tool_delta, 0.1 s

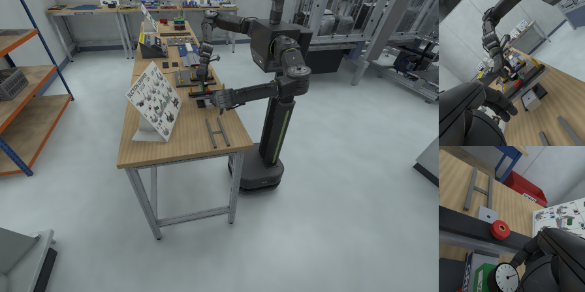R -81 581 1221, 3 100 0, -29 0 -96, 19, tips 12 18 105, 12 61 105, 5 37 54, -8 34 48, -18 34 44. L 11 525 849, -8 94 33, 23 34 -91, 52, tips 13 -7 105, 20 -71 106, 6 -72 105, -9 -34 55, -18 -33 50. Base. Camera 1595, 1 67 74, 100 -2 0

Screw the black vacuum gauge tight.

R500500500500500500499t500497500i500503500m500500501r500500501l500500501 L500500500500500500501t500500500i500500500m500500500r500500500l500500500 B500500500
